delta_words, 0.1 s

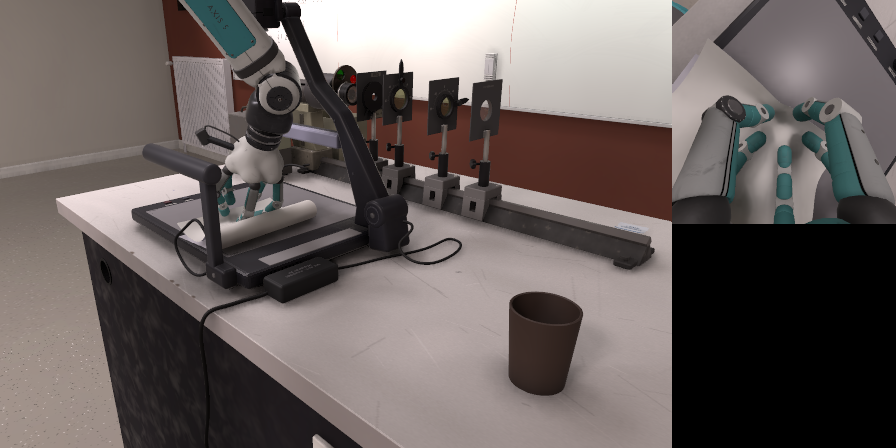R -180 316 946, -35 89 29, 83 15 54, 44, tips 0 -31 146, 28 -9 146, 18 25 147, -17 24 146, -28 -10 146. Camera 379, -1 35 94, 100 2 0

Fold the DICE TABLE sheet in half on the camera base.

R left 1 up 4 tipaway 1 tipleft 1 open 1t500500500i500500500m500500500r498501501l499501500
